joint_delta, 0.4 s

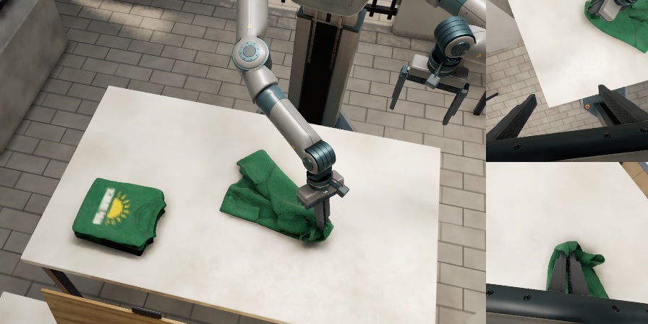R joints 70 -14 -87 43 69 -63 6, 705 226 70, 18 24 -95, 80 -61 0, 5. L joints 71 65 -47 126 99 -115 61, 453 372 368, 0 0 -100, 0 -100 0, 128. Torso joints 810. Base. Camera 1409 251 1405, -51 -20 -84, -37 93 0

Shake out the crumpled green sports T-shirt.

R501499501497501499498525
